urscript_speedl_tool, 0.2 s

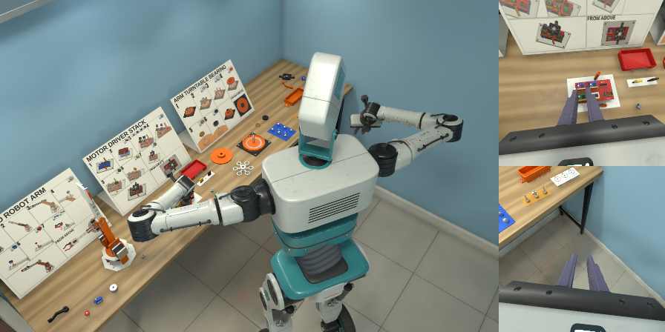R 455 1285 1422, 2 87 50, 100 0 -4, 25. L -370 1346 1084, -32 86 40, 63 -12 77, 19. Base. Camera 1403, -3 72 69, 100 4 0

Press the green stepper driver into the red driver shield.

speedl(in_tool([0.000, 0.000, 0.000, 0.00, 0.00, 0.00]), a=5) # right
rq_move(204) # right
speedl(in_tool([0.000, 0.000, 0.000, 0.00, 0.00, 0.00]), a=5) # left
rq_move(187) # left
set_base([0.000, 0.000, 0.00])
